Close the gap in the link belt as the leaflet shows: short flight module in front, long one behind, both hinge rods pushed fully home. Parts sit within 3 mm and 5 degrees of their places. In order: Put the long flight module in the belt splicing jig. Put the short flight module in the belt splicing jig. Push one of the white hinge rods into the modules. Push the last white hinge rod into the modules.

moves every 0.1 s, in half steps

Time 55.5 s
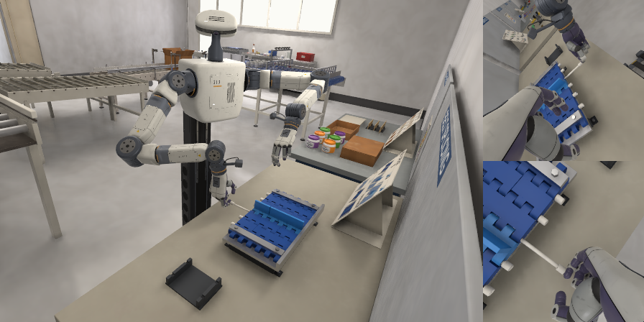C525 R505655484549573548468566432012t518528606i518566608m506543574r490541566l478539559e405612489 L553624518512599493556499583057t515489624i524418626m506418625r490460566l479461559e603553608

R578502446
R560500458
R544500470
R528500480
R518500488
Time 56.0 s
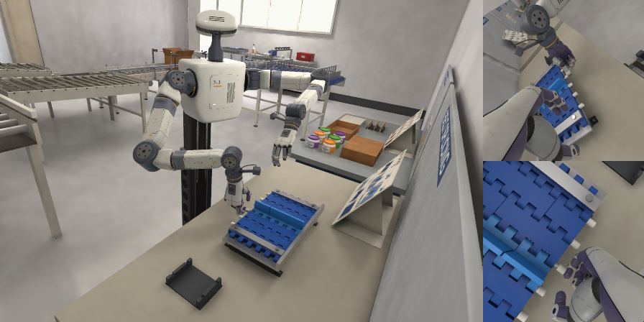C525 R518655475548573548468566432012t518528606i518566608m506543574r490541566l478539559e422615486 L553624518512599493556499583057t515489624i524418626m506418625r490460566l479461559e603553608

R508500494
R504500498
hold
hold
R490500506
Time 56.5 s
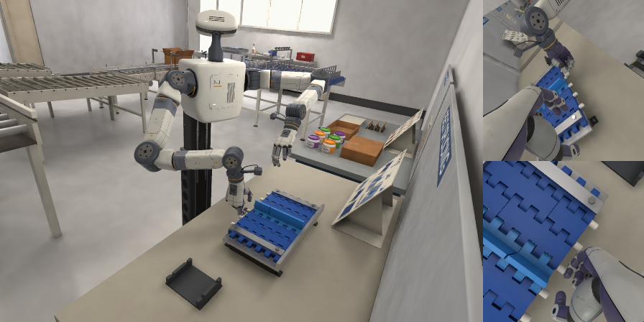C525 R519655475548573548468566432012t518528606i518566608m506543574r490541566l478539559e423615486 L553624518512599493556499583057t515489624i524418626m506418625r490460566l479461559e603553608

R478498512t499497500i499504500
R462490514
R450478512t499494500i499505500e448482496
R444460502t498491501i499508500
R442444490t499494500i499505500
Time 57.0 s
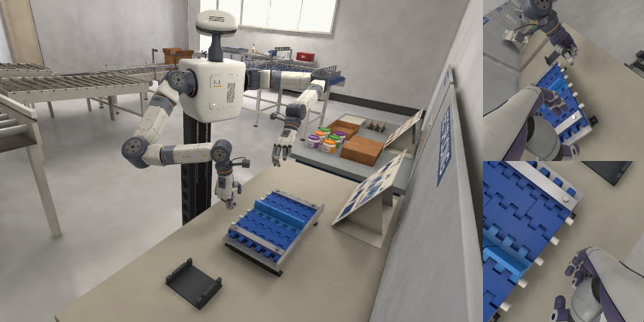C525 R507649477549573547468566431024t516520607i516574608m506543574r490541566l478539559e412611485 L553624518512599493556499583057t515489624i524418626m506418625r490460566l479461559e603553608

R448442486t498489507i498511507
R458450488t500496502i499505502
R470462492t499491509i499509509
R480476494t499495506
R492490498t500496505
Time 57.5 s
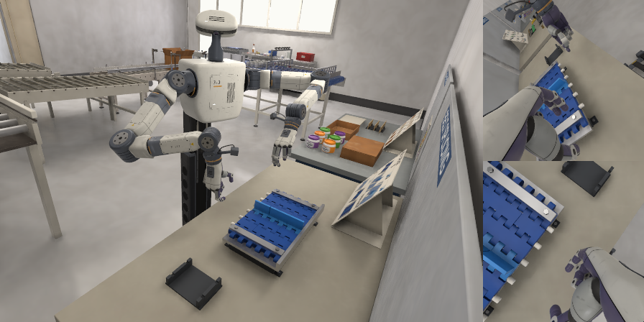C525 R498638474549573548468566432040t515509616i515586618m506543574r490541566l478539559e403604484 L553624518512599493556499583057t515489624i524418626m506418625r490460566l479461559e603553608

R498498498t500498502
hold
R500500500
hold
hold
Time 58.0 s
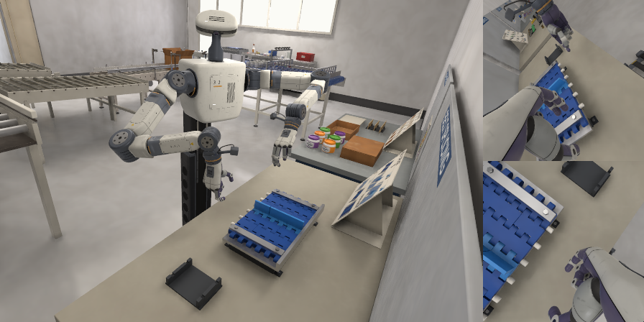C525 R498638474548573548468566432041t515508617i515586618m506543574r490541566l478539559e403604484 L553624518512599493556499583057t515489624i524418626m506418625r490460566l479461559e603553608

hold
hold
hold
hold
hold
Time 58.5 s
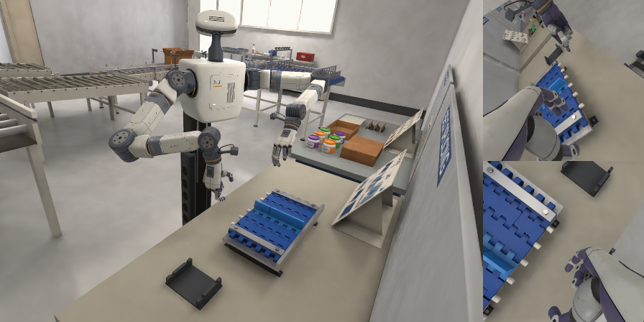C525 R498638474548573548468566432041t515508617i515586618m506543574r490541566l478539559e403604484 L553624518512599493556499583057t515489624i524418626m506418625r490460566l479461559e603553608

done
